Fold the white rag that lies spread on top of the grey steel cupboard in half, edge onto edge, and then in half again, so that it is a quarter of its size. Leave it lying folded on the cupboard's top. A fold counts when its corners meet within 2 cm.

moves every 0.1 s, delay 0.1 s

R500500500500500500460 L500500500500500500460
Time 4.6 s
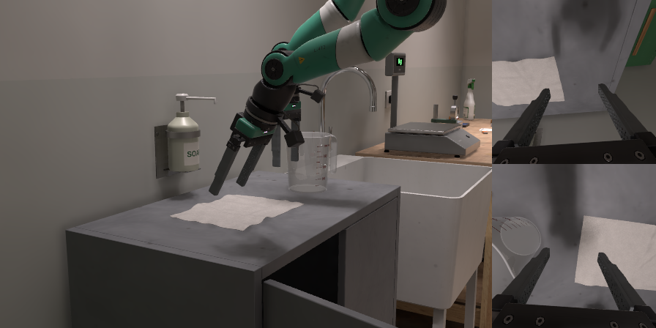C510 R523558588500600500446500416080e561452574 L490558516460588526446500416080e561477470

R489499504502500505500 L492495501499502504500
R471498510505500513500 L480488503498505510500
R454495516508500521500e510512496 L466479505496508517500
R445489520509500525500e524525491 L456469506494511523500
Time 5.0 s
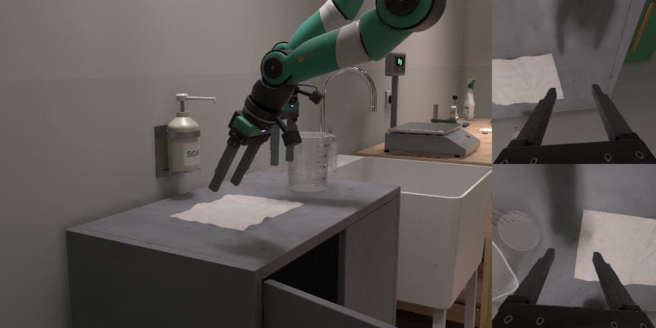C510 R517558590491600504446498416049e561452574 L485555517455585526443495418045e560477471

R444483520510500527500e530530489 L450461507492513528500
R446477522511499527500e528526490 L446453508490515532500
R453472528516494525500e523520493 L443441511487517537500
R458467537523488522500 L443431514483520542500
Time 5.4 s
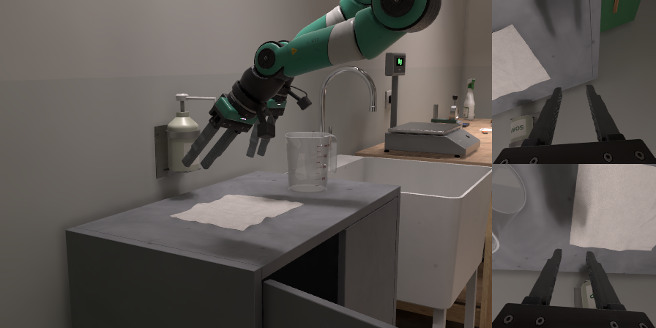C510 R501552597465593514448493415040e569460571 L470543519435571527437469428040e559477472

R462456548535481521500 L448422518480522545500
R464443553545475521500 L456418522478523547500
R470429550553472520500 L467418525476524546500
R477419541558470519500 L477420529475524546500
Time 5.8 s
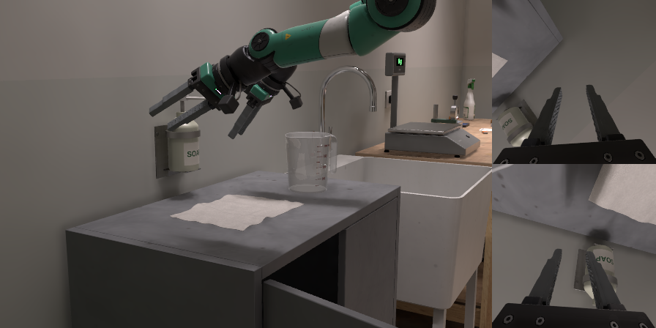C510 R489538611441573535467519407040e576465569 L455519524415542532447429454040e558477473

R486412527561471516500 L488425532473524545500
R494409513562471513500 L498430535472524544500
R501410497563472510500 L508438538470525542500
R507413484564473507500 L516446541469525541500
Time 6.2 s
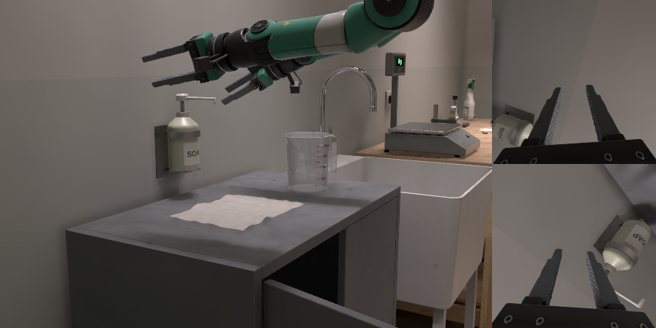C510 R486512617420535548487568428040e589472565 L452498534412513546479403488040e557477473

R511421471565473503500 L522456543468525540500
R513430461565474500500 L528466544467526539500
R514442452565474497500 L532478544466526538500
R514456446564474494500 L535489543465527536500
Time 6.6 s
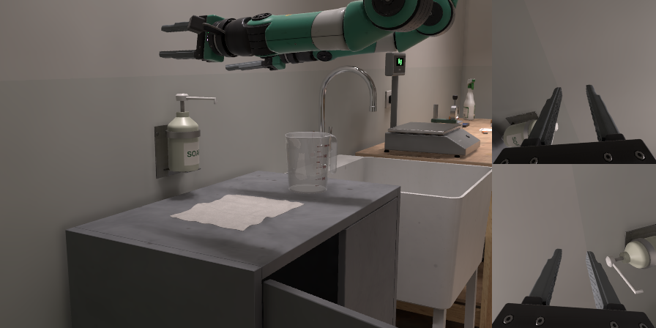C510 R489491608407505537498599483040e601475561 L459486548425499566521405522040e557477473

R513473442564474490500 L537502542464527535500
R512490441563473487500 L538512540463527533500
R510509443562473484500 L537524536462528532500
R508526448560472481500 L535533532461529531500
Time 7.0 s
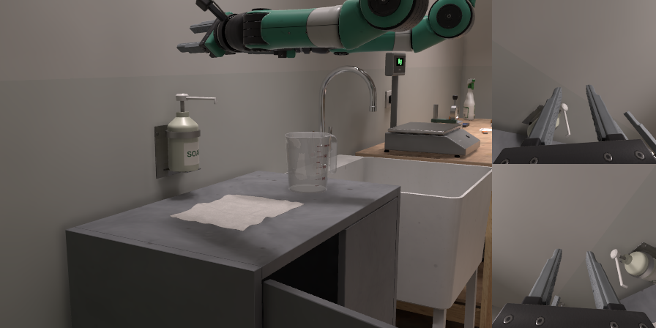C510 R492485591401500511505588547040e608476558 L470487560445505584560432543040e555476474

R507542456559471478500 L532541525461530529500
R507554466557469476500 L528546519460531527500
R509565478555468473500 L524550512460532525500
R511570490553466470500 L519552506459533523500
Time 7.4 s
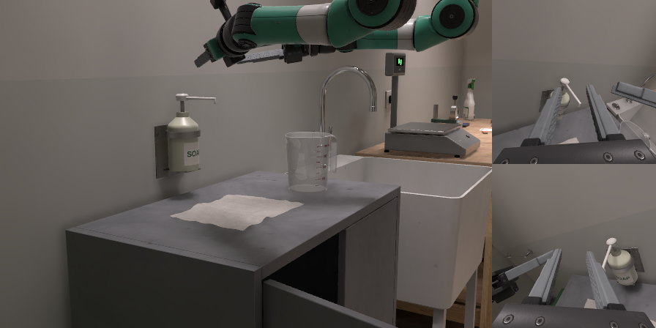C510 R494498579404523488500545589040e607476558 L479500567468528591587472539040e550476478

R514570505550465468500 L514551498459534521500
R517565519547463466500 L509546492459535519500
R520552534544461464500 L504537485460537516500
R525535546540458462500 L500526479461539513500
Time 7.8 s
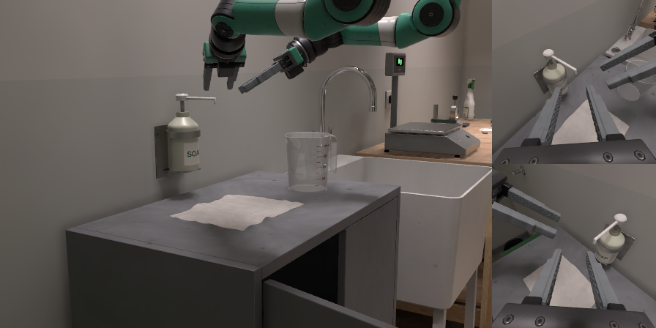C510 R498518581425562477471500596040e597474565 L483514567489560579599503511040e540473484

R531507554534455462500 L500509474463542508500
R537483555527453463500 L502494470467543504500
R540466544517456469500 L506482472473541500500
R539462529509463475500 L510477475480534497500
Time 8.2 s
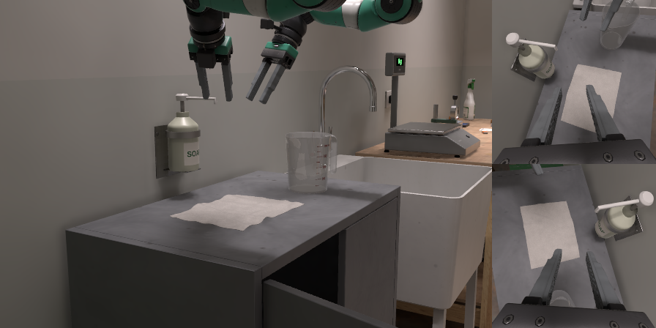C510 R508518597464590476429491570040e579464579 L483515559513584553594507466040e526465493

R529471514503475484500 L509481483488523496500
R517483505 L507488490494513497500
hold
hold
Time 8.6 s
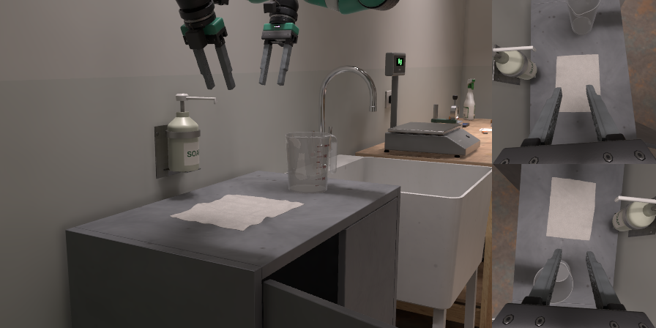C510 R515511600482595473415499553040e574458583 L486511555524588540585500448040e520460497

hold
hold
B500502500
B499511497
B499526494
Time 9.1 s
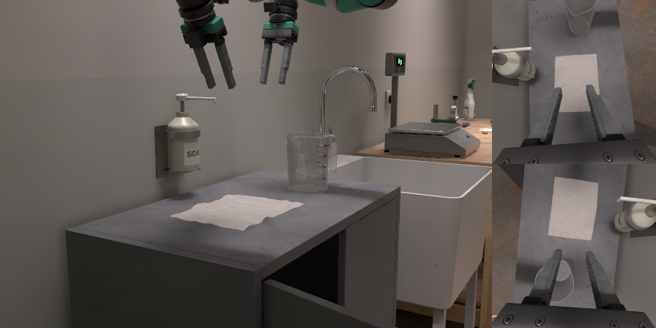C510 R515511600483595473415500553040e573458583 L486511554525588540585500447040e520460496

B498540490
B498545490
B498537491
B499519495
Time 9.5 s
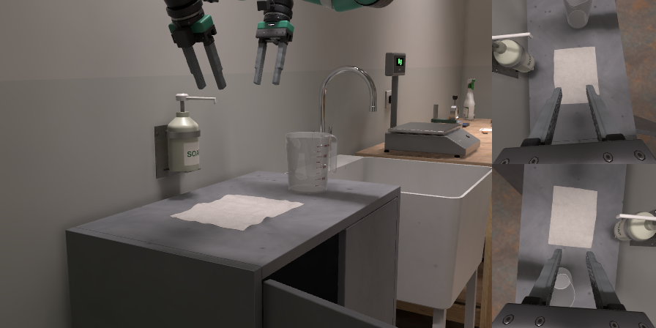C510 R509511589482595473416500555040e567458569 L479511544526588539584500445040e511460484

hold
hold
hold
hold
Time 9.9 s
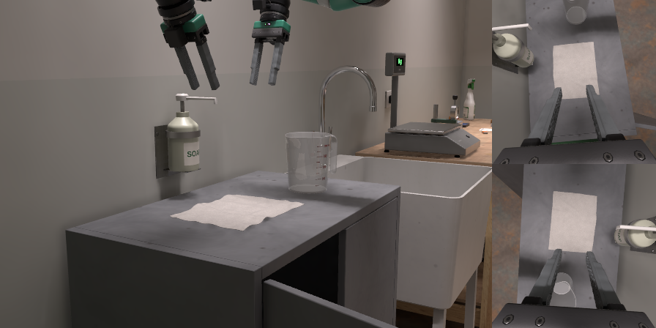C510 R509511587482595473417500556040e567458568 L478511542526588539583500445040e511460483

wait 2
R500501500 L500501500
R500504500e500504500 L500504500e500504500
R500509500e500509500 L500509500e500509500
R500516500e500517500 L500516500e500517500
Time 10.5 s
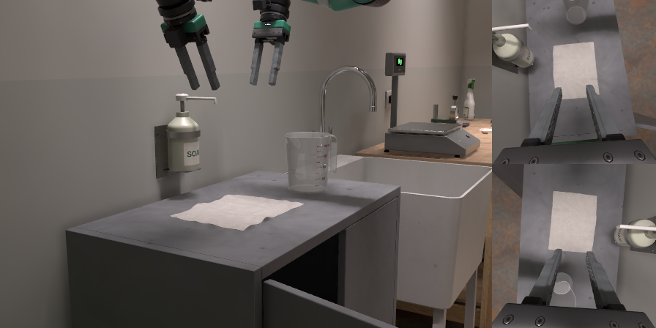C510 R509512587482595473417500555040e567459568 L478511542526588539583500445040e511460483

R500523500e500523500 L500523500e500523500
R500529500e500528500 L500529500e500528500
R500535500e500530500 L500535500e500530500
R500536500e500531500 L500536500e500531500
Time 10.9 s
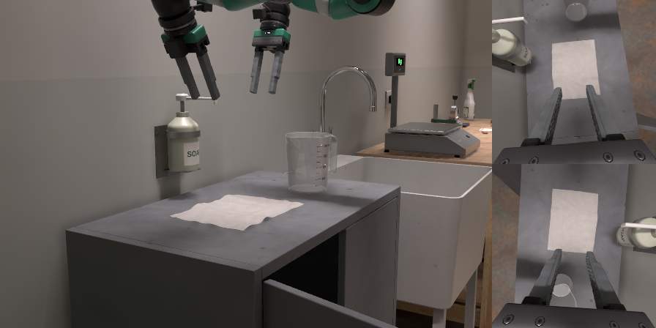C510 R509518587482595473417500555040e567466568 L478518542526588539583500445040e511468483

R500534500e500531500 L500534500e500531500
R500533500e500531500 L500533500e500531500
R500530500e500531500 L500530500e500531500
R500531500e500531500 L500531500e500531500
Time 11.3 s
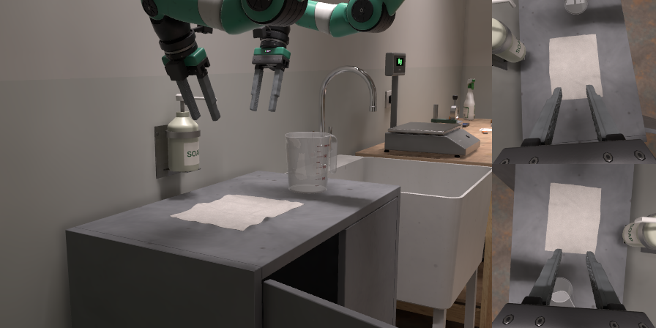C510 R509529587482595473417500555040e567475568 L478528542526588539583500445040e511477483

R500531500e500531500 L500531500e500531500
R500532500e500531500 L500532500e500531500
R500531500e500531500 L500530500e500531500
R500531500e500531500 L500531500e500531500
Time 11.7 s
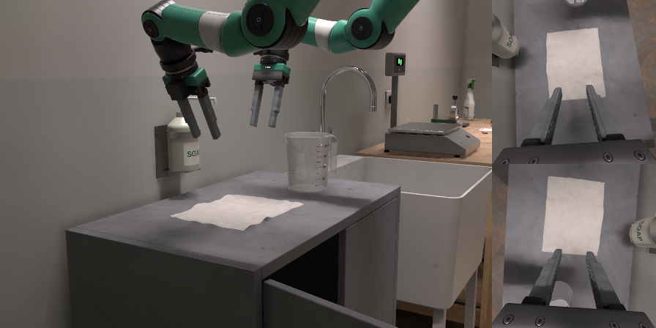C510 R509538587482595473417500555040e567485568 L478538542526588539583500445040e511486483

R500531500e500531500 L500531500e500531500
R500529500e500531500 L500530500e500531500
R500530500e500531500 L500530500e500531500
R500531500e500531500 L500531500e500531500
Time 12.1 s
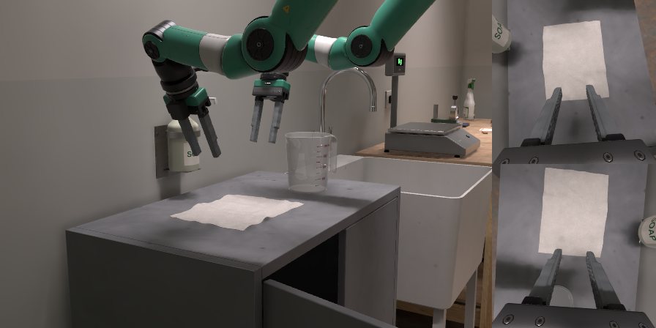C510 R509547587482595473417500555040e567494568 L478547542526588539583500445040e511495483

R500531500e500531500 L500531500e500531500
R500531500e500531500 L500531500e500531500
R500530500e500531500 L500530500e500531500
R500531500e500531500 L500531500e500531500
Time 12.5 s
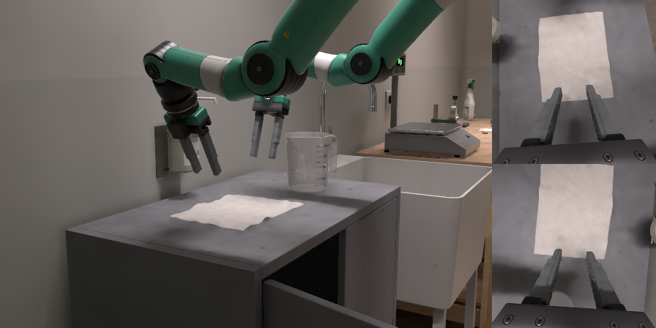C510 R509556587482595473417500555040e567503568 L478556542526588539583500445040e511505483

R500530500e500531500 L500530500e500531500
R500529500e500531500 L500529500e500531500
R500525500e500531500 L500525500e500530500
R500520500e500526500 L500520500e500526500
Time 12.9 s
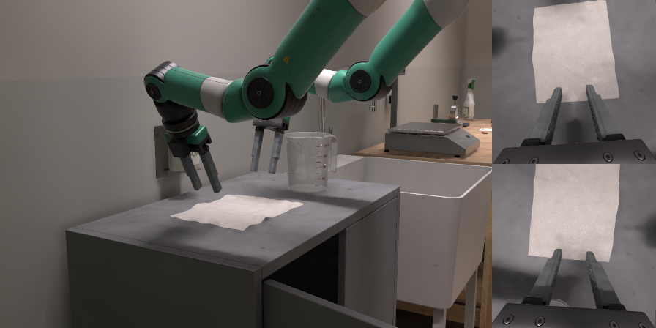C510 R509565587482595473417500555040e567512568 L478565542526588539583500445040e511514483

R500513500e500517500 L500513500e500517500
Le500509500
hold
hold
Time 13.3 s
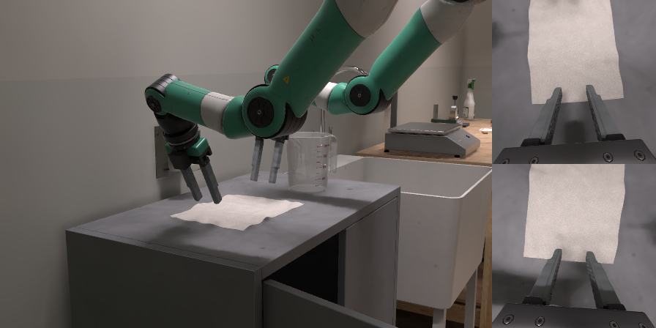C510 R509569587482595473417500556040e567517568 L478569542526588539583500445040e511518483

hold
hold
R500502500 L499502500
R500504500500501500500 L499504501500501500500
R500506500 L498506501
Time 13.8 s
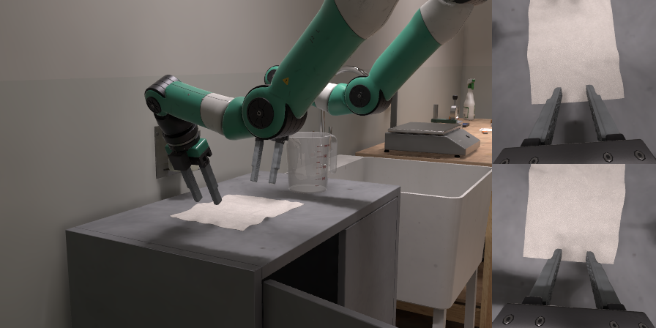C510 R509570587482595473417500556040e567517568 L478569542526588539583500445040e511518483

R500507500 L498507501500502500500
R501508499500501500500 L498507501
R501508499500502500500 L498508501500502500500
R501508499 L498508501
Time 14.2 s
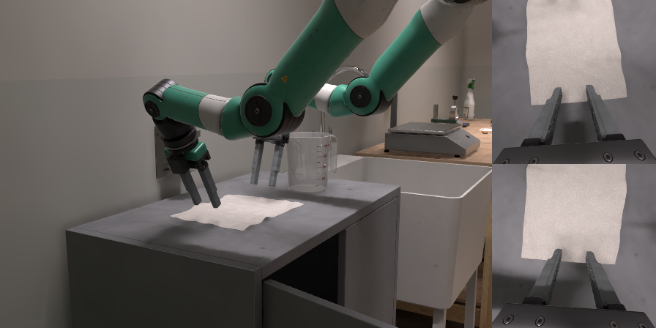C510 R509572587482595473418500557040e567517568 L478571543527588539582500443040e510517484

R500508500500502500500 L498508501
R500508500 L498508502500502500500
R500508500 L498508501
R500508500 L499508501
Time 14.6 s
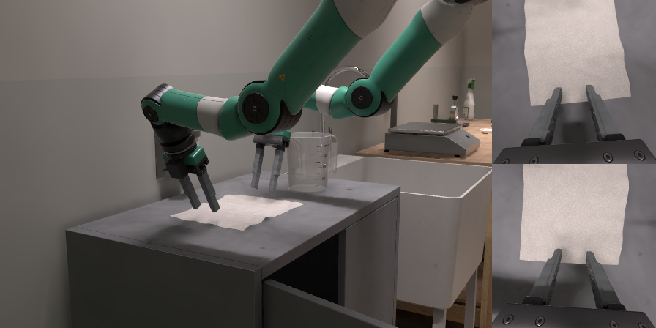C510 R509574587481595474419500558040e568518568 L477574543528588538581500442040e509516485

R500508500 L499508500
R500508500 L500509500
R500508500 L500509500
R500508500 L500509500
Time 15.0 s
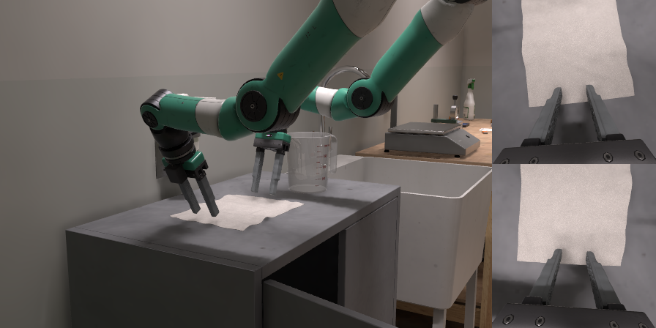C510 R509577587481595474418500558040e568518568 L477576543528588538581500441040e508516485

R500509500 L500508500
R500509500 L500508500
R500509500 L500508500
R500508500 L500509500
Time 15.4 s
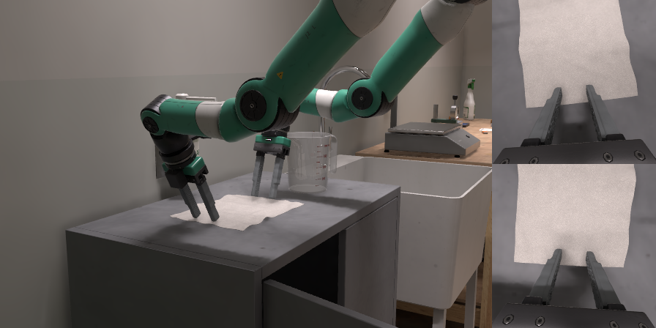C510 R509579587481595474419500558040e568518568 L477579543528588538581500441040e508515485

R500508500 L500509500
R501499500 L501500500
hold
L502500499
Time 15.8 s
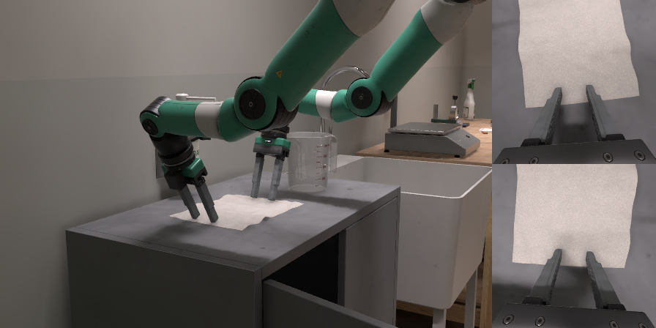C510 R509580587481595474419500558040e568518568 L477579543528588539581500441040e508515485

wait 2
R500500500
R500501500
R500502500 L501502500
R500502499
R499503499 L501503501
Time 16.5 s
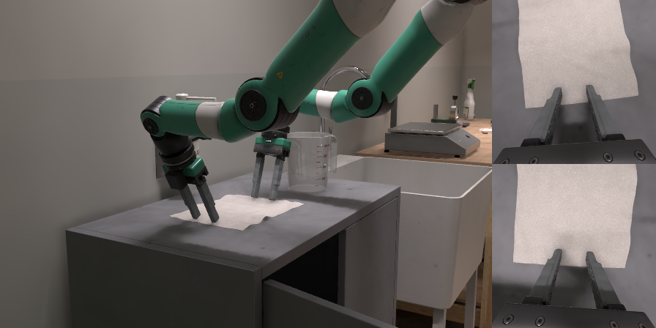C510 R509580587481595474419500558040e568518568 L477579543528588538581500441040e508515485

R500503499500501500493 L501503501499500500493
hold
L502503500499500500493
R501503499500500500493
L503503499500500500493
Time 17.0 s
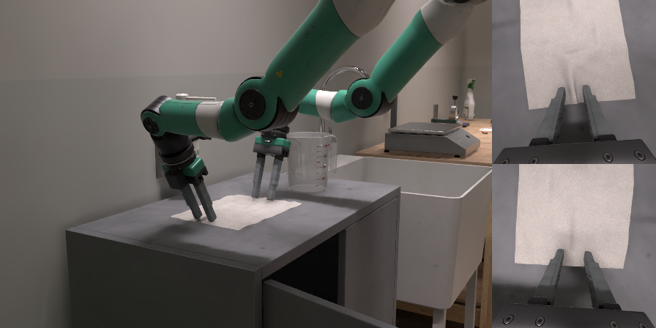C510 R508580587481595474419500559027e568518567 L477579544527588538581500441028e508515485

R501504499500500500493
L502504499500500499493
R501503499500500500493
L502504499499500499494
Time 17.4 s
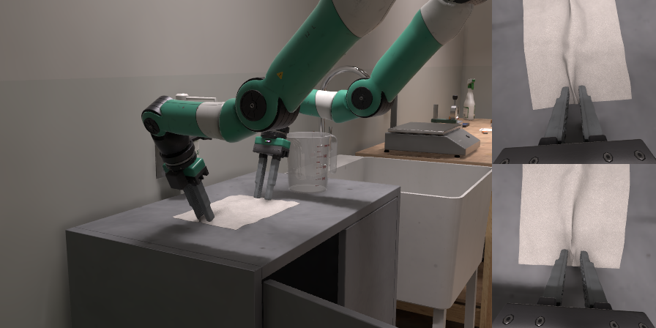C510 R508580587481595474419500558014e568518568 L477579544527588539581500441015e508515485

R502503499500500499495
L502504498499500500497
R502503499500500499497
L502503498500500500497
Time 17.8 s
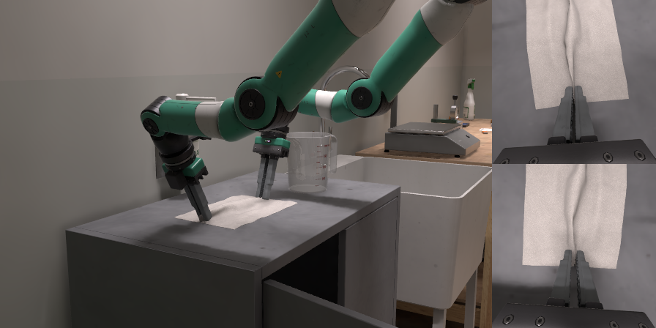C510 R508580587481595474419500558003e568518568 L477579544528588538581500441003e508515486

R501503499500500500497
L502504499
hold
hold
hold
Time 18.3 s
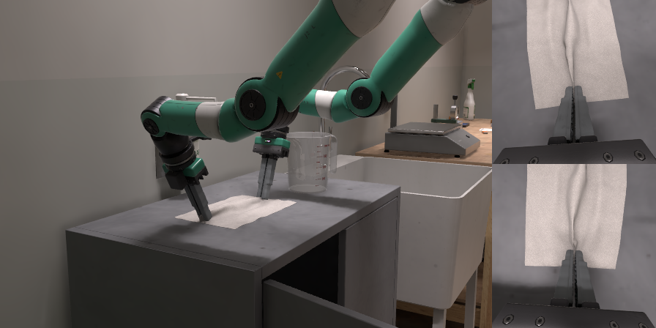C510 R508580587481595474419500558003e568518568 L477579544528588539581500441002e508515485

R500491499501500500500 L500492499499499501500
R497478500502500501500 L498479500499499502500
R490462503504499503500 L492463502501498504500
R480451507505498506500 L484452505504498507500
R470448510506497509500 L474449508507497509500
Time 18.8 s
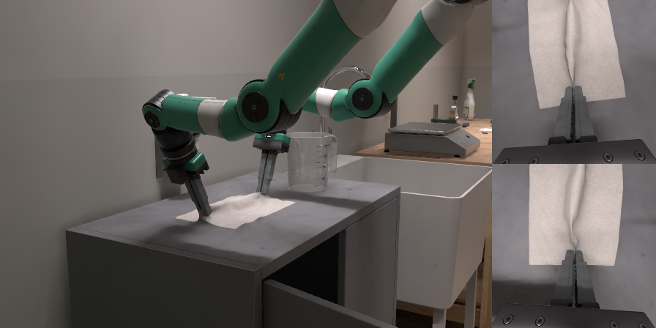C510 R507573587480595476419497558003e567518567 L476573544525589539582502442002e509516485

R461450513507496511500 L467451510508497511500
R455459515507496511500 L461459512508496511500
R454468515506496510500 L460469512506496510500
R465480512505497507500 L469481509
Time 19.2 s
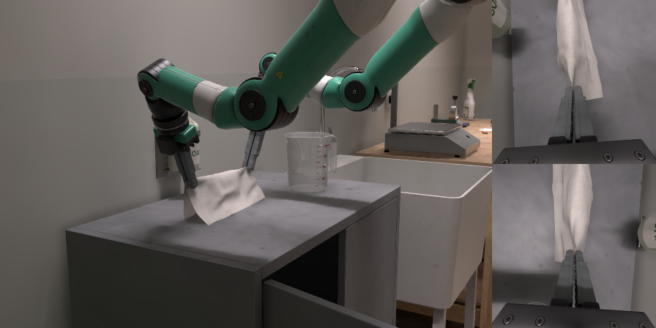C510 R496559591471594482417485554003e561511570 L466559547514588546583515446002e506513485

L481490505503498504500
R491496503
hold
hold
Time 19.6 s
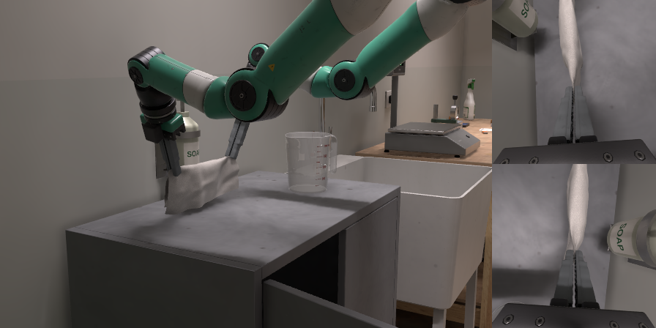C510 R489555593467593484417479552003e558508571 L460555548509587549583520448002e504512486

hold
hold
hold
hold
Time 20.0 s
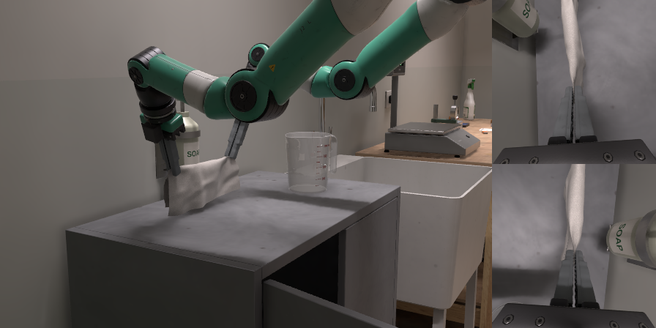C510 R489555593467593484417479552003e558508571 L460555548509587549583521448002e504512486

hold
R511506494501500503500 L511506494501500502500
R521512487502500506500 L521512487503501505500
R532519481504500509500 L532519480505501508500
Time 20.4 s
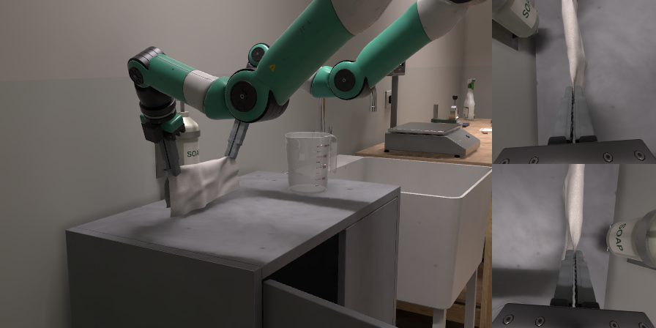C510 R490555593466593485417478552003e561512569 L461555548508586550583522448002e506514484

R537523477506500511500 L537523477507501510500
R536523477507499513500 L537523477509500512500
R536523477508499514500 L537523477509500513500
R535523477509500515500 L536522478510500515500
